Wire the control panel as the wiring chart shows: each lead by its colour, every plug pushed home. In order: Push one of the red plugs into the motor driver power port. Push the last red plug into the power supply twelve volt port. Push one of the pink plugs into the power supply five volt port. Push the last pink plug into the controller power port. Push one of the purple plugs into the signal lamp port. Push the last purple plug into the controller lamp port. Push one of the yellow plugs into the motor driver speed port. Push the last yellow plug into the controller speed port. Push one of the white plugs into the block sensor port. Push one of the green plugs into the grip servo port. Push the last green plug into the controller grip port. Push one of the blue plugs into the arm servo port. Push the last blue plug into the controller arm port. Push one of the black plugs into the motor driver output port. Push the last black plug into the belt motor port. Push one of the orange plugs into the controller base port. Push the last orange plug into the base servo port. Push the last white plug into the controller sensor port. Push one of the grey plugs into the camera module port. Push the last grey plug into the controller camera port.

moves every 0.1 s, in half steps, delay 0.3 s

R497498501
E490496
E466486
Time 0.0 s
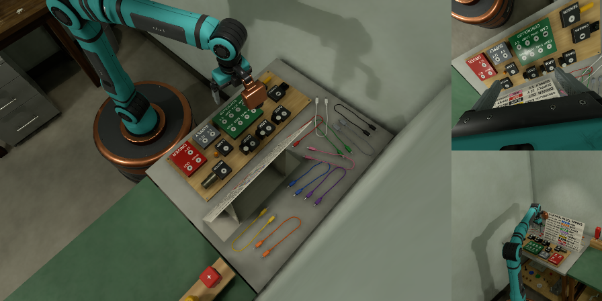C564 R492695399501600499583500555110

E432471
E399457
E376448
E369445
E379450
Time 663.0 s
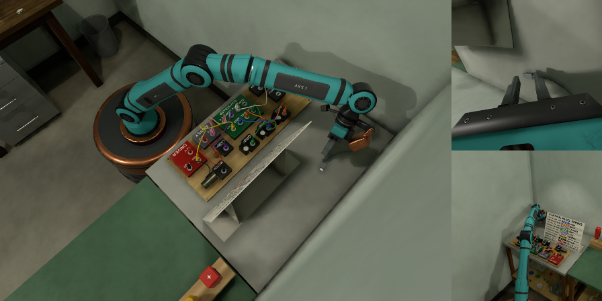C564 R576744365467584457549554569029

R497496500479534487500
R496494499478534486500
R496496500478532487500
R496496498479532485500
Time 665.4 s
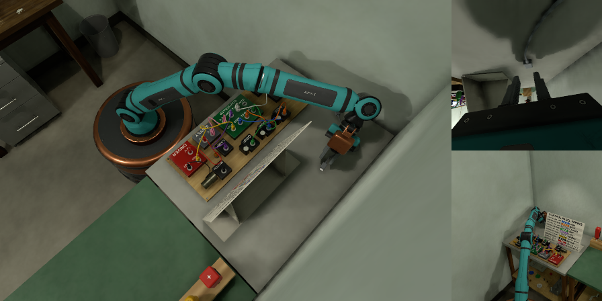C564 R577748357452567444580508441029

hold
hold
hold
R498502501499498498500
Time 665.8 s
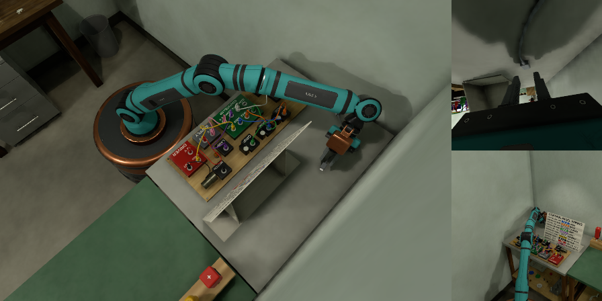C564 R577749356451566443576500435029

R500510500497494500503
R500518500497490500500
R500522500498490501496
R498522501
R497518500500496500500
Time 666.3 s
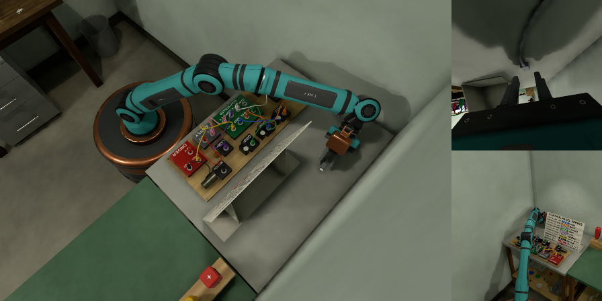C564 R577750356452565441578500437032

R497512500
R496504498
R497500500
hold
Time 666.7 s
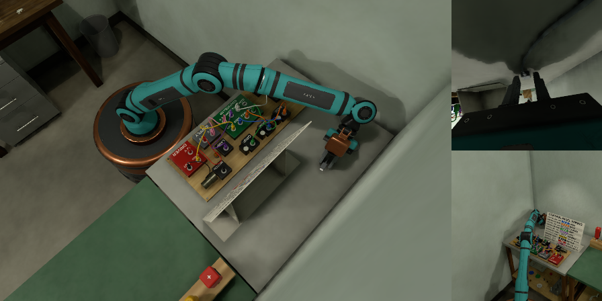C564 R577755356455565439580500440028

R498498501499500498473
hold
hold
hold
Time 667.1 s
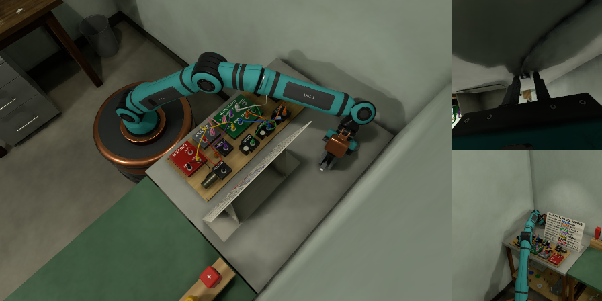C564 R577755356455565439580500440027

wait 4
R497494500
R497490500
R497484500
R497478502
R495472504
R494466505
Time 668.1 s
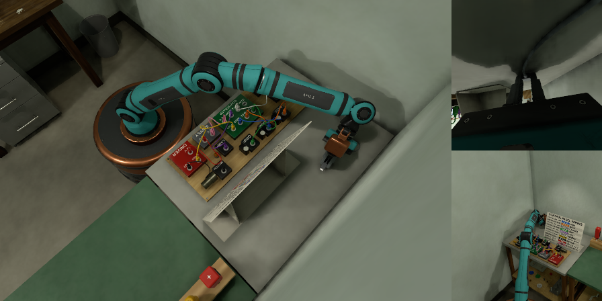C564 R577755356455565439580499440017

R486464508
R481464512
R470466517501500502500
R466468521
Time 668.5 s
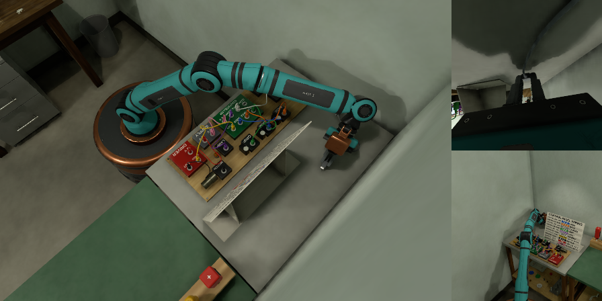C564 R577751356455565439580499440017

R459470525507498502500
R460472530511496504500
R459472532518494507500
R461474535523492508500
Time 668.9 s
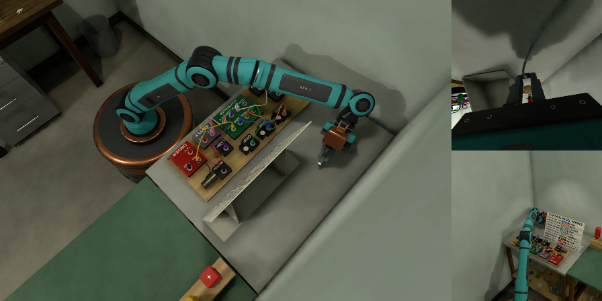C564 R574746358455565439580500440017

R464474540529490509500
R469474543531488510500
R474474548534488511500
R475476551533486512500
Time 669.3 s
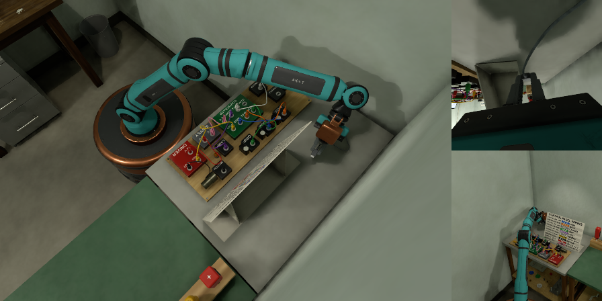C564 R566741364454569443582508444017

R476474551534486510500
R476474552533486510500
R477476552533486508500
R477476552533486509500
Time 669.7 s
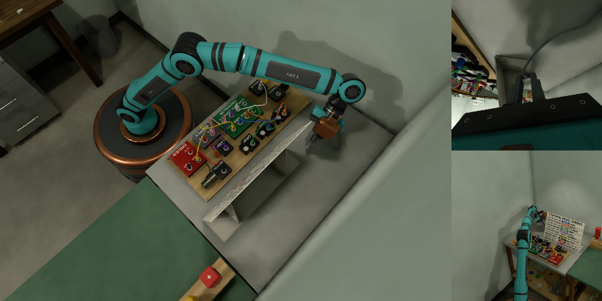C564 R561737373453576454585525454017

R478476552533486508500
R481478554534484507500
R484484555535484504500
R486486557534484504500
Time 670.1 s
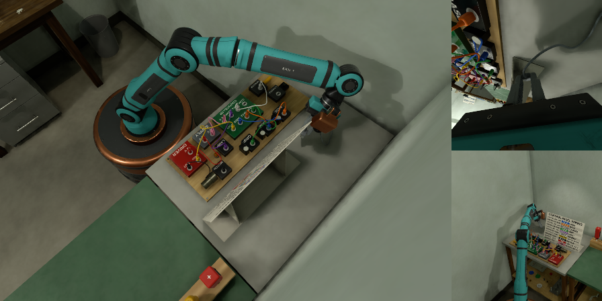C564 R557733382452581466587538469017

R490490559533484503500
R493494560533484503500
R496496561534484503500
R496498560534484503500
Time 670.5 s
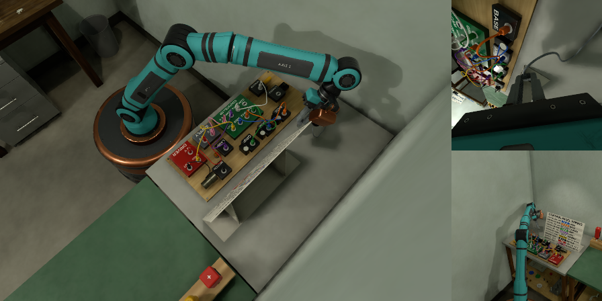C564 R554730392452585479588546487017

R495498560534484503500
R493498562532484500500
R490498559533484498500
R487498557533484498500
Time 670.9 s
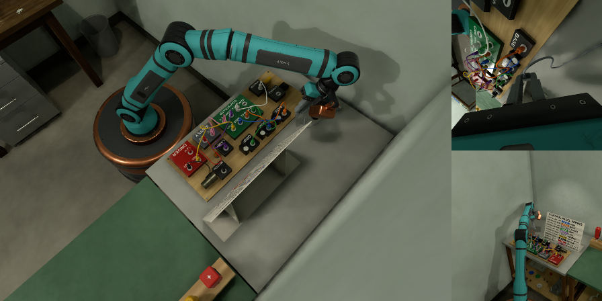C564 R554730402452587490587549504017

R483502552533484498500
R479504548534482498500
R475506546534482495500
R471508544535484495500
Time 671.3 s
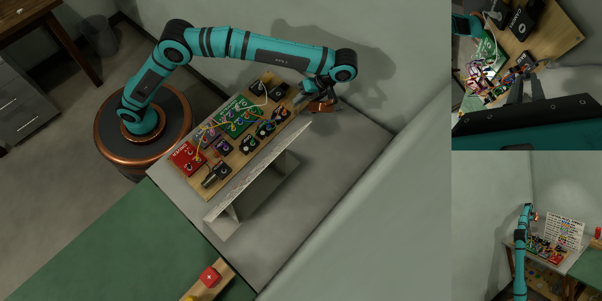C564 R553730414452588505585546525017

R468508543534484494500
R468508539533484493500
R469508540532484493500
R471510541533484493500
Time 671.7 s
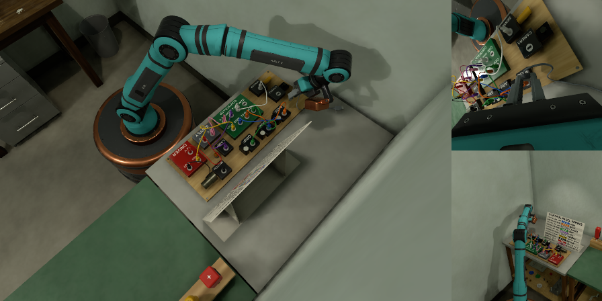C564 R549732422452586518582536544017

R472510539533484491500
R474510535532486491500
R477512528529488490500
R483514523525490492500
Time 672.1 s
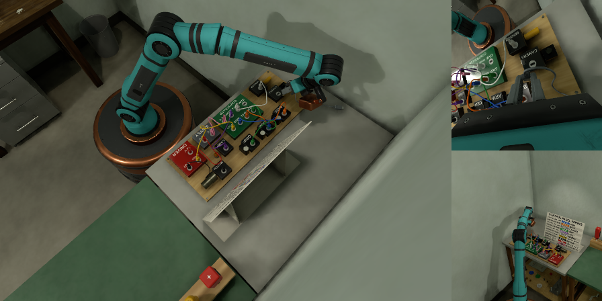C564 R544734429453583529579525557017

R489514515519490493500
R493512507515492495500
R496508504
R496504501
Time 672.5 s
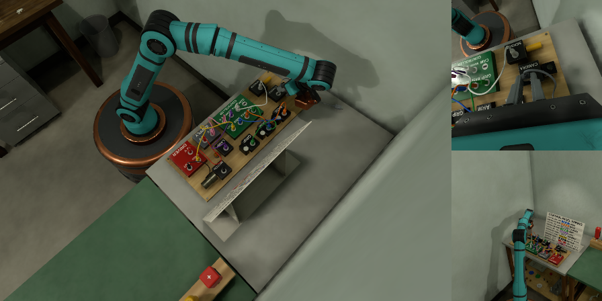C564 R540737435454579542573506568017

hold
R497498500
hold
hold
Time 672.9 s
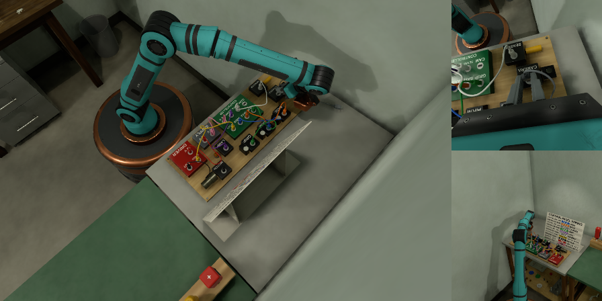C564 R539739436454576546571500570017

R499502501
R500508500
R500512500503500500500
R500512500
R499508501
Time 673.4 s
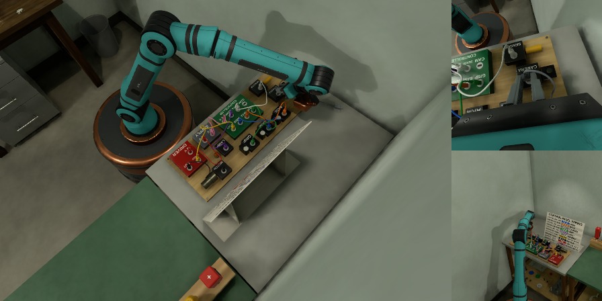C564 R539740436455577546571500570017

R499506501
R499504501
R497504500
R497504500
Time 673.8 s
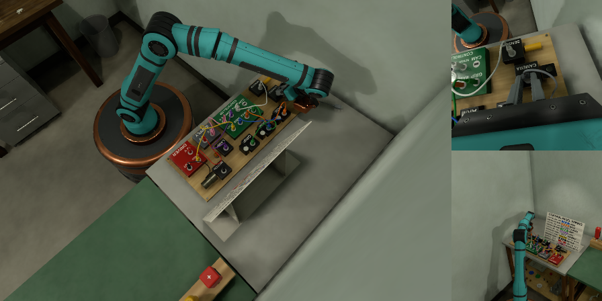C564 R539742436454576547571499570017

R497504500
hold
hold
hold
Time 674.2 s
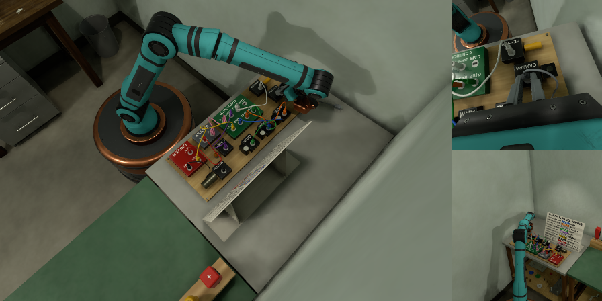C564 R539743436454576547571499570017

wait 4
R499502501
R499504501
R499506501
R499506499
R499508499
R499508499
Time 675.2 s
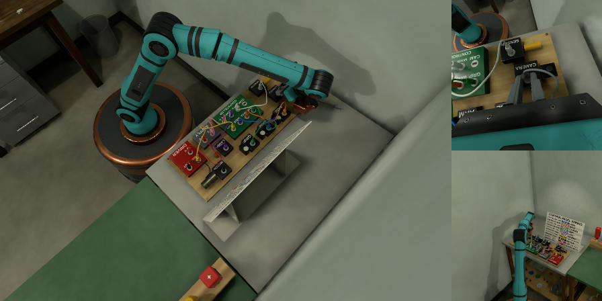C564 R539744436454576547571499570017

R499510499
R499510499
R499510499
hold
